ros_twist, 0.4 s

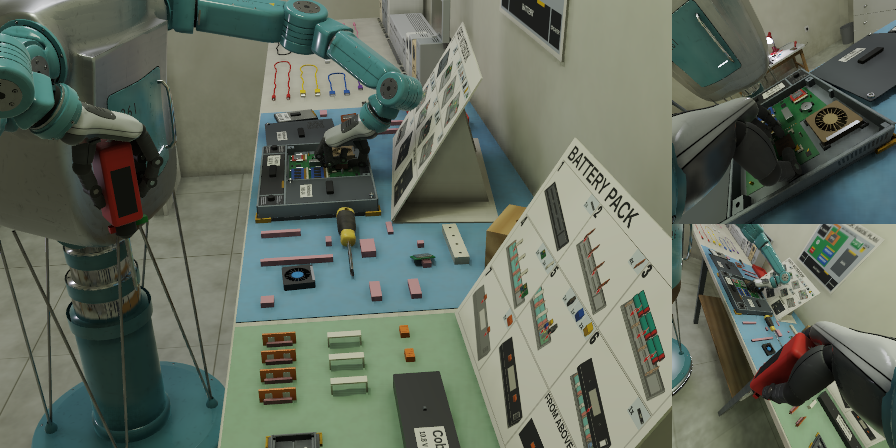R 335 -395 239, -2 15 -99, 62 78 10, 35, tips 16 13 124, 22 63 125, 5 64 125. L 461 224 13, -12 24 -96, 96 29 -5, 12, tips 18 -28 106, 18 -66 108, 7 -44 67. Base. Camera 827 -1185 624, -24 86 -45, 97 24 -5

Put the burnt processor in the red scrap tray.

right_twist: {linear: {x: 0.000, y: 0.000, z: 0.000}, angular: {x: 0.00, y: 0.00, z: 0.00}}
right_gripper: {position: 0.021}
right_thumb: {thumb_x: 0.000, thumb_y: 0.000, thumb_z: 0.000}
right_index: {index_x: 0.000, index_y: 0.000, index_z: 0.000}
right_middle: {middle_x: 0.000, middle_y: 0.000, middle_z: 0.000}
left_twist: {linear: {x: 0.000, y: -0.001, z: 0.037}, angular: {x: 0.00, y: 0.00, z: 0.00}}
left_gripper: {position: 0.000}
left_thumb: {thumb_x: 0.000, thumb_y: 0.000, thumb_z: 0.000}
left_index: {index_x: -0.002, index_y: -0.003, index_z: 0.002}
left_middle: {middle_x: 0.000, middle_y: -0.001, middle_z: -0.006}
cmd_vel: {linear: {x: 0.000, y: 0.000}, angular: {z: 0.000}}
